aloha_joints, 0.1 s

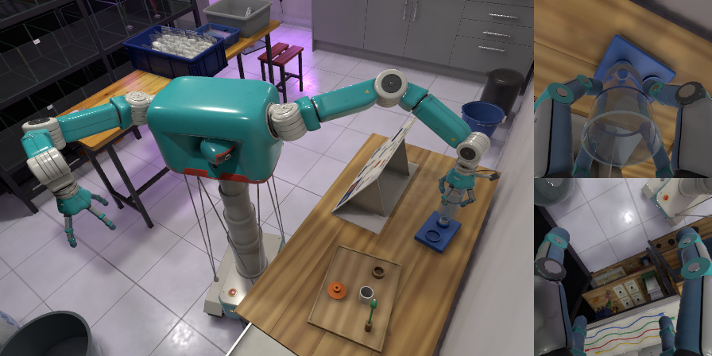R joints 95 50 -65 85 -78 104 147, 494 -189 354, 0 0 -100, 0 100 0, 126, tips 0 -73 123, 72 0 123, 0 72 123, -72 0 123. L joints 90 133 -133 67 -60 66 -13, 36 807 165, 0 0 -100, 67 74 0, 58, tips 0 35 122, 36 0 123, 0 -36 123, -36 0 123. Torso joints 510. Base. Camera 930 525 1083, -66 -26 -70, -27 96 -10
[1.574, 2.319, -2.316, 1.176, -1.040, 1.147, -0.230, 0.46, 0.000, 0.035, 0.122, 0.036, 0.000, 0.123, 0.000, -0.036, 0.123, -0.036, 0.000, 0.123, 1.659, 0.876, -1.133, 1.477, -1.360, 1.810, 2.561, 1.00, 0.000, -0.073, 0.123, 0.072, 0.000, 0.123, 0.000, 0.072, 0.123, -0.072, 0.000, 0.123, 0.510, 0.000, 0.000, 0.000]

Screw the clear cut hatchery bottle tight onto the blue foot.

[1.529, 2.308, -2.306, 1.181, -1.003, 1.131, 0.122, 0.59, 0.000, 0.044, 0.122, 0.046, 0.000, 0.123, 0.000, -0.045, 0.123, -0.044, 0.000, 0.123, 1.660, 0.876, -1.133, 1.475, -1.360, 1.810, 2.560, 1.00, 0.000, -0.073, 0.123, 0.072, 0.000, 0.123, 0.000, 0.072, 0.123, -0.072, 0.000, 0.123, 0.509, 0.000, 0.000, 0.000]
